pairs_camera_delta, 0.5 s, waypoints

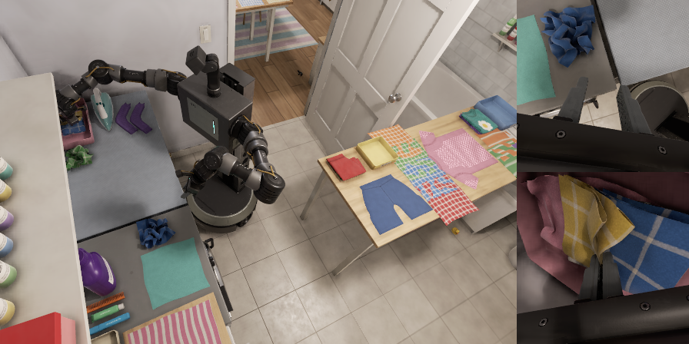R -1108 -302 1710, -50 16 85, 60 77 21, 3. L -331 89 1316, -58 49 65, 5 -77 63, 38. Base. Camera 2238, 9 -56 -83

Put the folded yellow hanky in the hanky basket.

R: position x=+1 y=+4 z=+0 rotation rx=+2.4 ry=-1.4 rz=+3.3 grip=+1 | L: position x=+0 y=+0 z=+0 | base forward=+0 left=+0 turn_left=+0.0
